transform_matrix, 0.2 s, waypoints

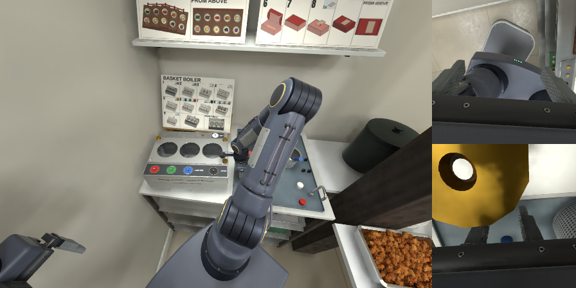R 230 -467 54, -8 -7 -99, 67 -75 0, 40. L 250 157 381, 0 0 -100, 34 -94 0, 110. Base. Head -47 48. Camera 24 -58 766, 46 -49 -74, -73 -68 0
right matrix: 0.742 0.666 -0.076 0.230 0.662 -0.746 -0.068 -0.467 -0.102 0.000 -0.995 0.054; gripper: 0.040
left matrix: 0.941 0.338 0.003 0.250 0.338 -0.941 -0.001 0.157 0.002 0.002 -1.000 0.381; gripper: 0.110
base: 0.000 0.000 0.000
head: -0.819 0.839

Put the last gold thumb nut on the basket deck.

right matrix: 0.742 0.666 -0.077 0.228 0.662 -0.746 -0.067 -0.468 -0.101 -0.001 -0.995 0.028
left matrix: 0.941 0.338 0.003 0.251 0.338 -0.941 -0.001 0.156 0.002 0.002 -1.000 0.381
